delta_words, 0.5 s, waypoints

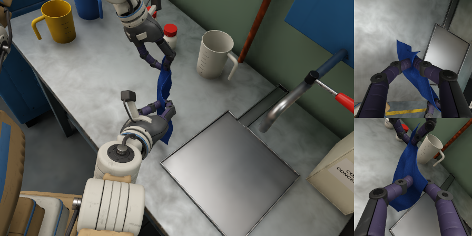R 21 504 353, 28 45 85, 90 -43 -7, 0, tips 0 -7 146, 0 7 148. L 24 504 473, 46 89 -2, 81 -43 -39, 0, tips 0 7 146, 0 -9 147. Camera 1490, 10 84 53, 99 -12 0

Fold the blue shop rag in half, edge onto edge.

R down 4 tipright 2t500533478i500453462 L right 2 down 4 near 1 tipright 3t500468478i500544466
